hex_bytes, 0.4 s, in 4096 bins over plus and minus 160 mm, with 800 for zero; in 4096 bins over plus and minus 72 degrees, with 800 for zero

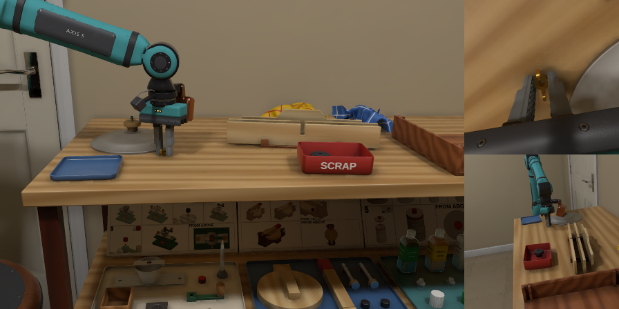R -167 327 1070, 0 100 0, -94 0 35, 17. Camera 340, 0 30 95, 100 -1 0

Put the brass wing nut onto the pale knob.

7AF883499800800800FFF
